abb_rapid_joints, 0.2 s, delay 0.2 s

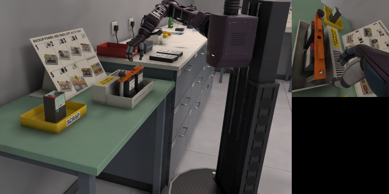R joints 122 66 -124 133 67 -53 54, 433 -172 158, 0 1 -100, 93 37 0, 41, tips 13 13 105, 20 66 105, 5 66 106, -8 34 55, -18 33 50. Torso joints 627. Base. Camera 677 1200 484, -20 -91 -35, -98 20 4
MoveAbsJ [122.2,65.6,-123.6,133.1,66.7,-52.9,54.5], vmax, fine, tool0;
g_MoveTo 40.6;
Set_thumb [12.5,12.8,104.9];
Set_index [20.2,65.7,105.0];
Set_middle [5.1,66.4,105.6];
Set_ring [-8.4,34.1,55.4];
Set_little [-17.9,33.1,49.6];
Set_torso [627.2];
Set_base [0.0,0.0,0.0];

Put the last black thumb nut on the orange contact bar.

MoveAbsJ [112.2,84.9,-123.0,133.8,62.7,-49.0,36.0], vmax, fine, tool0;
g_MoveTo 40.8;
Set_thumb [12.7,12.8,104.9];
Set_index [20.2,65.5,104.9];
Set_middle [5.1,66.3,105.6];
Set_little [-17.8,33.1,49.7];
Set_torso [630.2];
Set_base [-0.1,-0.2,0.0];
